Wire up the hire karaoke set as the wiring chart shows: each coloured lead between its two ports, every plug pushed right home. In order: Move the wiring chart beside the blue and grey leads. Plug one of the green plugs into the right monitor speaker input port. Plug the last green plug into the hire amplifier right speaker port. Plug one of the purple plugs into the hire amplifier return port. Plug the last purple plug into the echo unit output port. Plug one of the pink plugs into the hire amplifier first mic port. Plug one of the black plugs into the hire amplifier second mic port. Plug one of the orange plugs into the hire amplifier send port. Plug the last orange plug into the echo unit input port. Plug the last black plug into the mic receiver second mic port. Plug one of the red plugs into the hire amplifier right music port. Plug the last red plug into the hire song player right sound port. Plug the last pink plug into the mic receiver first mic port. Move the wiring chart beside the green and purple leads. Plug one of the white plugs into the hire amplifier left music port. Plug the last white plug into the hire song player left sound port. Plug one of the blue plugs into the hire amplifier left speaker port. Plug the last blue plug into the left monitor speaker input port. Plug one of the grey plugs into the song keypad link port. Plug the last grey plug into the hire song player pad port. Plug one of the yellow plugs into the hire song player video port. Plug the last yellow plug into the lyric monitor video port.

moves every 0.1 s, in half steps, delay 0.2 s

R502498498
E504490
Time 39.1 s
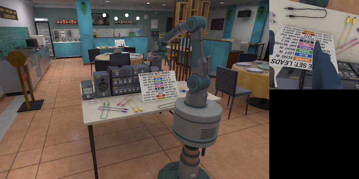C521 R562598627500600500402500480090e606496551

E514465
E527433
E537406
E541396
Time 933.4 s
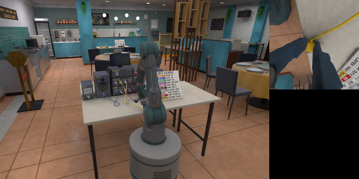C521 R526677579525594523502476597021e521536515

hold
R502502500502498500479
hold
R502502500502500498500
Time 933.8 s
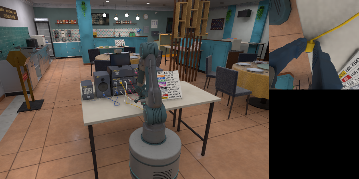C521 R526677578524594522502476597021e521536515

hold
hold
hold
hold
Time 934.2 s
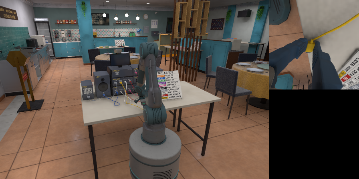C521 R526677578525594523501476597018e521536515

hold
R500488500
R500470500
R492450503500494500500
R482442504500486502500
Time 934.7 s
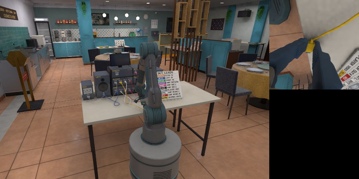C521 R526676579525594523501476597018e521536514

R473442509500480500500
R467446510500476500500
R462446513498472500500
R462446513500472502500
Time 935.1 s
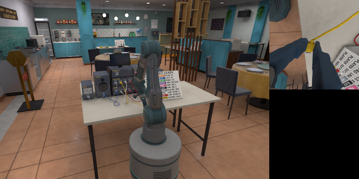C521 R522665580522594526491476597018e523532504

R463450513500472502500
R464452516500472500500
R465454514500470500500
R466454513500470500500
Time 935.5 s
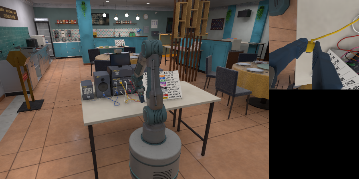C521 R514654583516594529471476593018e524530497

R468456511499472502500
R468458512499472502500
R468462511500472500500
R466466511500472500500
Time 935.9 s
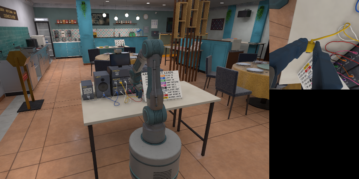C521 R507645586510594532452476585018e525530492

R464464512502472501500
R463462515501470503500
R465462512499470502500
R466464512500472500500
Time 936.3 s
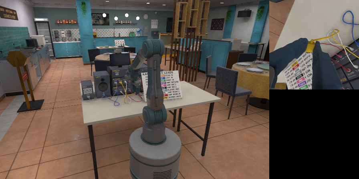C521 R499638589503594534435476573018e525529490

R467464511502472501500
R466462512501472501500
R470464512500474500500
R475470508500478500500
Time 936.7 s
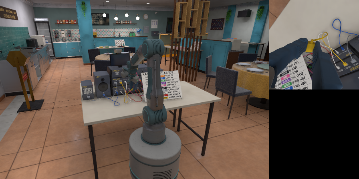C521 R492630592496594534422476557018e525529490

R481476505498484501500
R487482502500488503500
hold
R500496500500498500500
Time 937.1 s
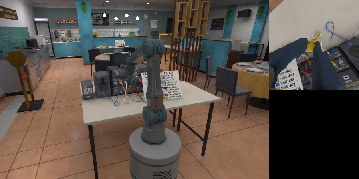C521 R487625594491594532414476545018e525529491

hold
hold
R501498497
hold
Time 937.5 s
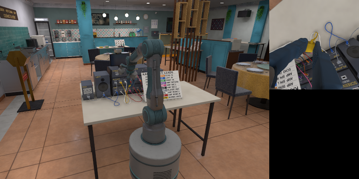C521 R487624594490594532413476544018e525530491

hold
R500498496
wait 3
B504501500
B516503500
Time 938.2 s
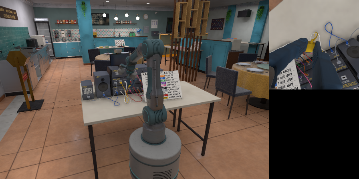C521 R486624594490594532413476544018e525530491

B532505500
B545507500
B551508499
B550507499
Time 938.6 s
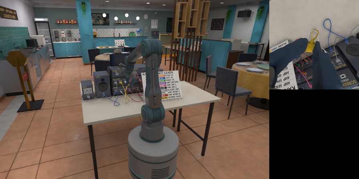C521 R483624602490594532413476544018e522530497

B542506500
B528504500
hold
R503494493503500501500
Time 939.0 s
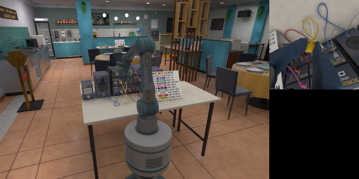C521 R477625621490595531413477544018e516530516

hold
hold
hold
hold
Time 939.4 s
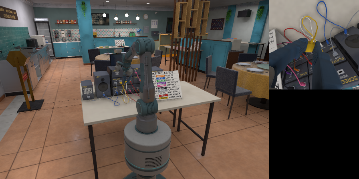C521 R477624622490594533413476544018e515529518

hold
R495494503500492500500
R489488512500484500500
R482484520500478500500
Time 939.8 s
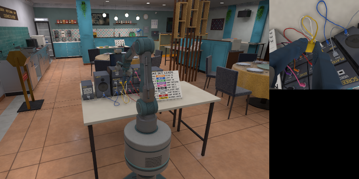C521 R477624622490594532413476543018e515529519

R478482526500472500500
R478480527501468502500
R478478525501468502500
R477476525501468502500
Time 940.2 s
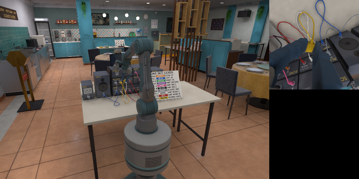C521 R473621627485594530407476527018e514530523

R475476527500468500500
R476480527500470500500
R476480525500470502500
R477482527500470502500
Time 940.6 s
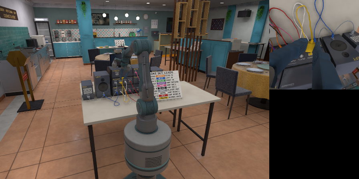C521 R468617633478594525403476505018e512532529

R476486530500470502500
R475494536500474502500
R472498543502478502500
R472502550500482502500
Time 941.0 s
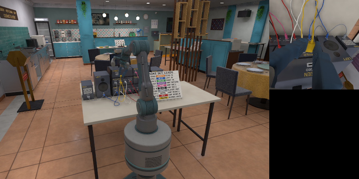C521 R462614639472594520405475483018e510534537

R474506551500484502500
R478508549502488502500
R484508542502492502500
R490504531
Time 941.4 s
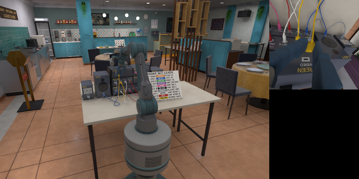C521 R456616650469594515408474471018e506539549

R493502521
R496498509
R500498502
hold
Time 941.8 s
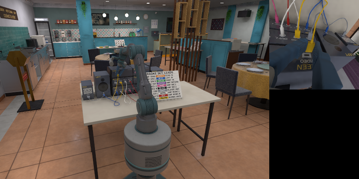C521 R454617657468594515409474469018e504544557

hold
hold
hold
hold
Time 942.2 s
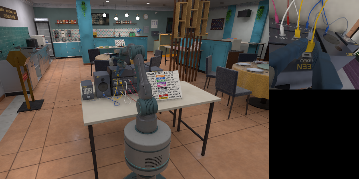C521 R454617657468594515409474469018e503544557

R502496500
hold
hold
hold
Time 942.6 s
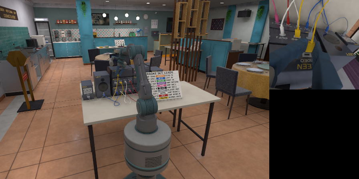C521 R454617657468594515409474469018e503544557

R500496498
R500496502500502500500
R499498504
R499498504
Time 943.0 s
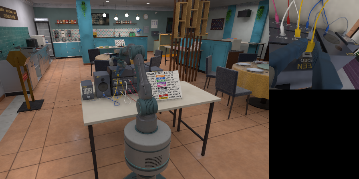C521 R454617657468594515409474469018e503544558

hold
hold
R500496498
hold
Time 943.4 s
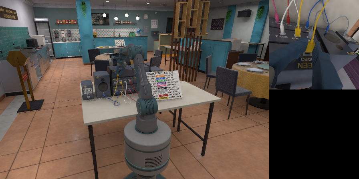C521 R454617658468594515408474470018e503545559

R500498498
hold
R502498500
hold
R500498502
R499498504
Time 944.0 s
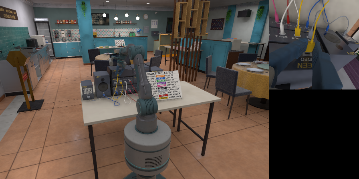C521 R453617658468594515408474470018e503545559

R499498504
R499498504
R499498504
R499498504
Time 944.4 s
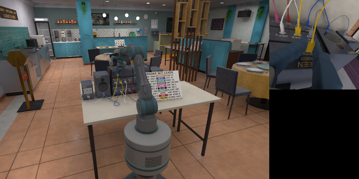C521 R453617659468594515408474470018e503546560

hold
hold
R499498504
R498496508
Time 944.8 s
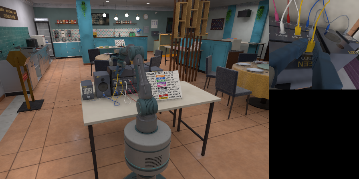C521 R453617660468594515408474470018e502546560

R498496510
R498496512
R498496512
R498498510
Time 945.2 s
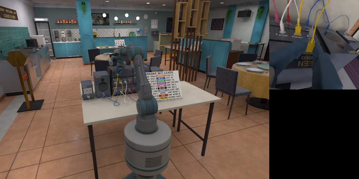C521 R453617660469594514408474470018e502547561

hold
hold
hold
R496498509
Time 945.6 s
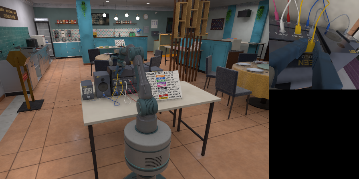C521 R453617661469594514408474470018e502548562

hold
R496498511
hold
hold
R497498514
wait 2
R498498510
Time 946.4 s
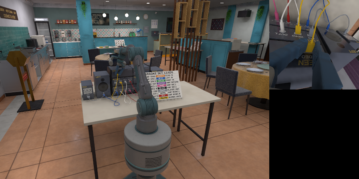C521 R453617661469594513408474470018e502548563

R499498506
R500498502
R500496498
R503496497
hold
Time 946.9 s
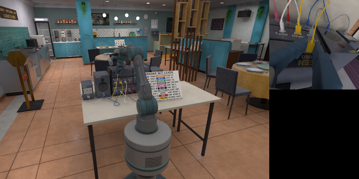C521 R453617661468594514408474470018e502547562

hold
R503496497500502500514
R503496497500502500508
hold
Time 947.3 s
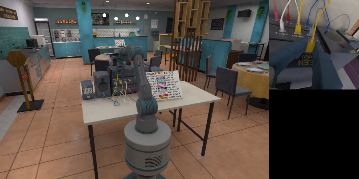C521 R453617661468594515408474469018e502547561

hold
R500498498
hold
hold
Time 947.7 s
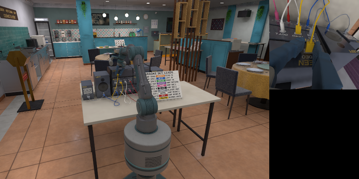C521 R453617661468594515408474470026e502546561

R501492494
R504486493
R508476489
R513472488
R510480492
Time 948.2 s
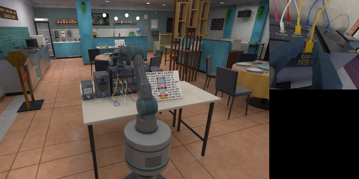C521 R453616660468594515408474470026e503546560

R505492495
hold
hold
R507484487
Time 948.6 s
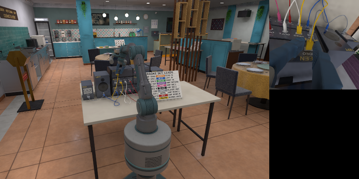C521 R455612659468594515408474470026e503545559

R515470477
R529458467502504498500
R538456463503512496500
R544454460503520496500
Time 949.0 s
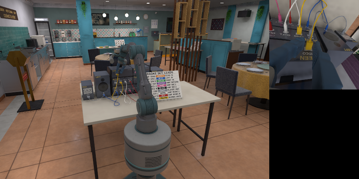C521 R456610657468594515408474470026e504543556

R547456459503524494500
R551458460505528495500
R552460458505530492540
R552458458504532492540
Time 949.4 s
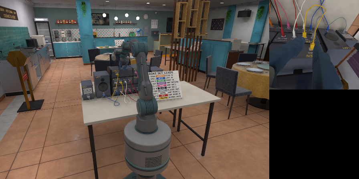C521 R464601649473594521405477481026e509537544

R549458457506532492540
R551460460506532494540
R552460461505530493519
R549462465503528493500
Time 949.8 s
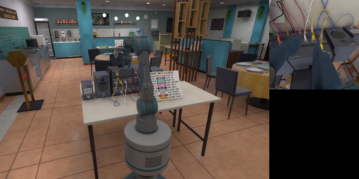C521 R475592641483594530402482503051e513532530

R542466470503524495500
R531476477503518495500
R520484483503514495500
R509490490
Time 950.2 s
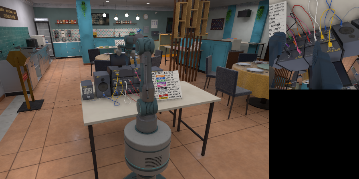C521 R485585634493593536404485522070e516530520

R505494496500502500500
hold
hold
hold
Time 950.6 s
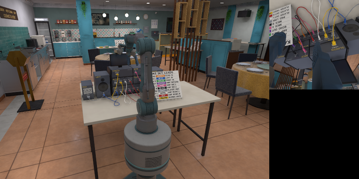C521 R488583631497593537405486528070e517529517

hold
hold
hold
hold
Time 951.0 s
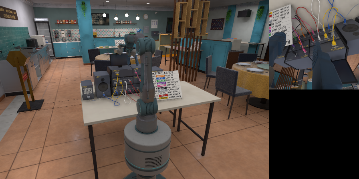C521 R488583632497593537405486528070e517529517

hold
hold
hold
hold
